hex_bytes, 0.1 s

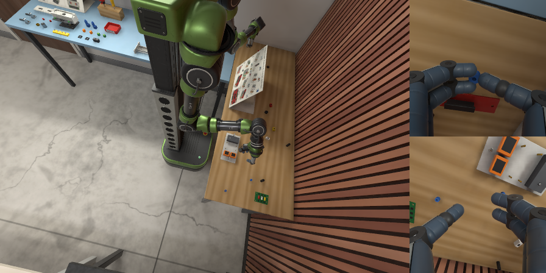R 342 909 286, 0 100 0, -20 0 98, 35, tips 0 -27 145, 12 25 146, -12 26 146. L 479 983 1291, 0 100 0, 10 0 100, 1, tips 0 9 129, 12 -10 130, -12 -9 130. Base. Camera 1069, 10 91 40, 99 -11 0

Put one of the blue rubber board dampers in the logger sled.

800800800800800800B7B800800800800800800800800800800800800800800800FF9800800800800800800800800800800800800
